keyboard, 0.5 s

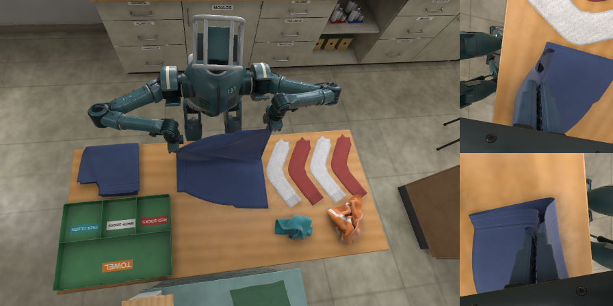R -170 1136 488, 0 100 0, -12 0 99, 4. L 264 1016 552, 0 100 0, 12 0 -99, 3. Base. Camera 1323, 7 92 38, 100 -8 0

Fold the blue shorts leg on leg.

R> d13 f43 s97 i18 j2 x4 L> d13 f75 s184 i6 j1 z3
